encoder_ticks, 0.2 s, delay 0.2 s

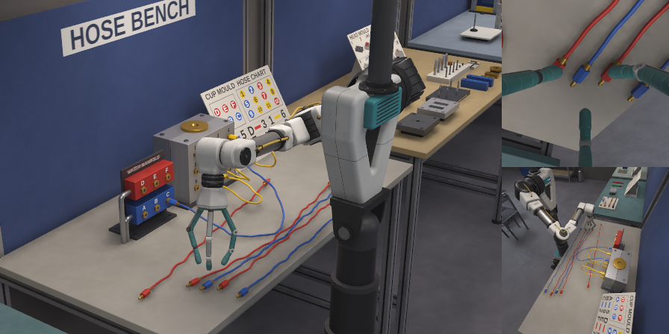R joints 55 19 -86 116 64 -83 -90, 361 130 66, -14 24 -96, -99 -8 13, 60, tips 0 -37 200, 31 18 199, -32 18 200. Torso joints 501. Base. Camera -831 1565 1159, 54 -74 -40, -80 -60 0
2676,2268,1071,3369,2777,1108,1022,60,0,-37,200,31,18,199,-32,18,200,501,0,0,2048

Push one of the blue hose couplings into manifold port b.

2650,2268,1050,3353,2743,1132,1018,37,0,-24,200,21,12,199,-21,12,200,501,0,0,2048
